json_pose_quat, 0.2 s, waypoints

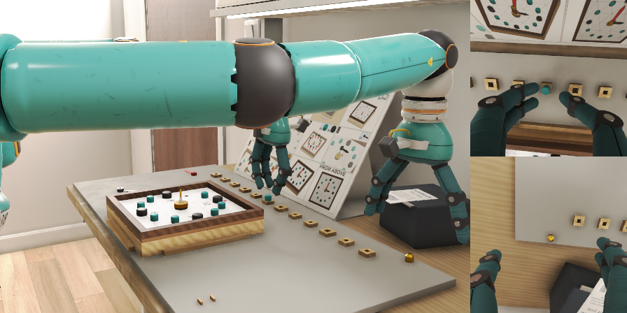R 682 -330 82, 0 1 -100, -16 99 1, 126, tips 0 -75 146, 12 73 147, -12 73 147. L 642 11 55, -1 7 -100, -1 -100 -7, 27, tips 0 23 145, 12 -21 147, -12 -21 146. Base. Camera 121 -825 337, 46 86 -22, 88 -47 -1
{"right": {"position": [0.682, -0.330, 0.082], "rotation": [0.002, -0.082, 0.997, 0.003], "gripper": 0.126, "thumb": [0.000, -0.075, 0.146], "index": [0.012, 0.073, 0.147], "middle": [-0.012, 0.073, 0.147]}, "left": {"position": [0.642, 0.011, 0.055], "rotation": [0.033, -0.999, 0.004, 0.005], "gripper": 0.027, "thumb": [0.000, 0.023, 0.145], "index": [0.012, -0.021, 0.147], "middle": [-0.012, -0.021, 0.146]}, "base": [0.000, 0.000, 0.000]}

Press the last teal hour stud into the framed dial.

{"right": {"thumb": [0.000, -0.071, 0.146], "index": [0.012, 0.069, 0.146], "middle": [-0.012, 0.069, 0.147]}, "left": {"position": [0.642, 0.011, 0.054], "thumb": [0.000, 0.023, 0.146]}}
